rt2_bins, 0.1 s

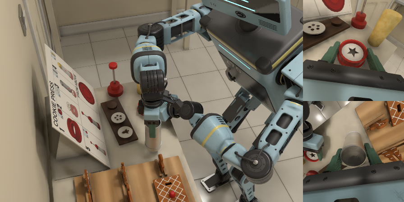R 560 50 129, -1 1 -100, 60 80 0, 56. L 467 -137 26, 37 -85 -37, -92 -40 0, 68. Base. Camera 1039 791 1135, -38 -60 -71, -84 54 -1

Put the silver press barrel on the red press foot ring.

0 127 126 145 128 128 140 140 128 128 128 128 128 128 120 128 128 128
